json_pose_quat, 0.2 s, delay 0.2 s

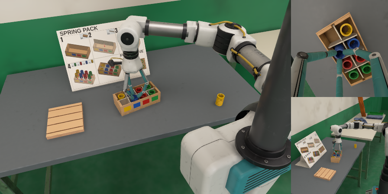R 578 34 74, 0 0 -100, 56 -83 0, 18, tips 0 -15 198, 15 8 199, -14 8 199. Base. Camera -116 255 713, 69 -27 -67, -39 -92 -3
{"arm": {"position": [0.578, 0.034, 0.074], "rotation": [0.000, -0.956, -0.293, 0.000], "gripper": 0.018, "thumb": [0.000, -0.015, 0.198], "index": [0.015, 0.008, 0.199], "middle": [-0.014, 0.008, 0.199]}, "base": [0.000, 0.000, 0.000]}

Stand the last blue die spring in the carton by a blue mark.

{"arm": {"position": [0.578, 0.034, 0.066], "rotation": [0.000, -0.956, -0.293, -0.001], "gripper": 0.004, "thumb": [0.000, -0.007, 0.196], "index": [0.003, 0.001, 0.195], "middle": [-0.002, 0.001, 0.194]}}
